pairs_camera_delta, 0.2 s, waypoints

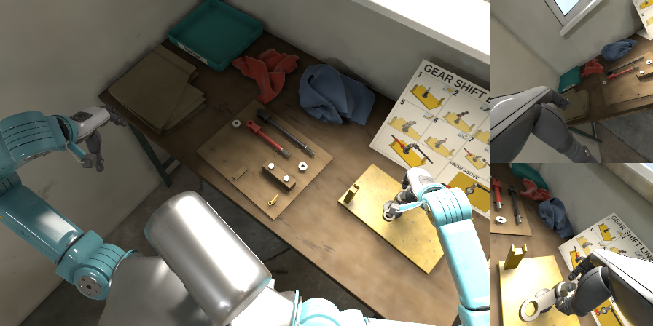R 415 84 921, 6 46 89, 20 -88 44, 25, tips 15 19 124, 15 74 125, 6 43 74. L -298 -43 791, 6 45 89, -24 87 -43, 96, tips 15 12 123, 21 -106 124, 4 -106 125. Base. Camera 1830, -5 -45 -89

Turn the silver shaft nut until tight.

R: position x=+0 y=+0 z=-1 rotation rx=-1.0 ry=-11.8 rz=-22.6 grip=+1 thumb thumb_x=+0 thumb_y=+0 thumb_z=+0 index index_x=+0 index_y=+1 index_z=+0 middle middle_x=+0 middle_y=+0 middle_z=-1 | L: position x=+0 y=+0 z=+0 | base forward=+0 left=+0 turn_left=+0.0
